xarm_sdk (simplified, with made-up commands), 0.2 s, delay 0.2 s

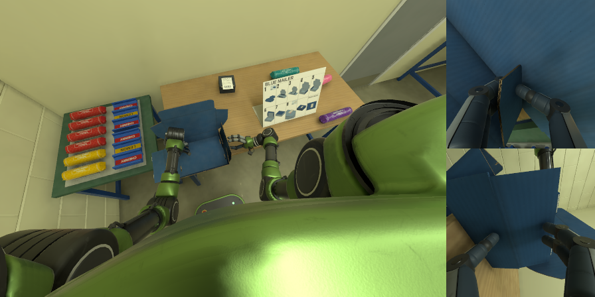R 446 -171 98, 24 97 7, 6 -9 99, 71, tips 0 -45 145, 12 44 146, -12 42 146. L 525 105 27, 33 -17 -93, -62 70 -35, 0, tips 0 0 138, 12 -13 147, -12 -12 146. Base. Camera 88 -20 893, 39 -12 -91, -30 -95 0
right.set_servo_cartesian([445.9, -170.7, 98.1, 85.9, -4.4, 166.2])
right.set_gripper_position(480)
right.move_thumb(0.0, -45.1, 145.2)
right.move_index(11.5, 44.1, 146.4)
right.move_middle(-11.5, 42.3, 146.2)
left.set_servo_cartesian([525.3, 105.3, 26.7, -159.1, 7.2, -135.5])
left.set_gripper_position(0)
left.move_thumb(0.0, -0.3, 138.0)
left.move_index(11.5, -12.9, 146.9)
left.move_middle(-11.5, -11.5, 146.1)
base.move(0.0, 0.0, 0.0)

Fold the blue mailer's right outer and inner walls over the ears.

right.set_servo_cartesian([449.1, -148.6, 105.2, 98.5, 0.9, 174.6])
right.set_gripper_position(484)
right.move_thumb(0.0, -44.4, 145.3)
right.move_index(11.5, 45.3, 146.9)
right.move_middle(-11.5, 42.8, 146.2)
left.set_servo_cartesian([524.6, 105.8, 22.8, -159.3, 6.8, -135.6])
left.move_thumb(0.0, -6.5, 135.7)
left.move_index(11.5, 5.1, 138.6)
left.move_middle(-11.5, 5.2, 138.8)
base.move(-0.1, 0.0, 0.0)
